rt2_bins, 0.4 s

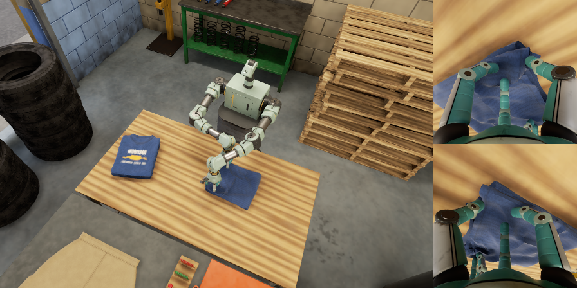R 476 95 44, 4 6 -100, -6 100 6, 44, tips 0 -48 147, 18 10 146, -18 11 147. L 675 102 43, 9 7 -99, 6 -100 -6, 44, tips 0 48 146, 18 -10 147, -18 -11 147. Base. Camera 1428 467 1604, -54 -27 -80, -49 87 4

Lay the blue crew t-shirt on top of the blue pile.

0 128 128 123 128 128 128 175 128 128 128 128 128 128 128 128 128 128 128 123 128 128 128 176 128 128 128 128 128 128 128 128 128 128 128 128
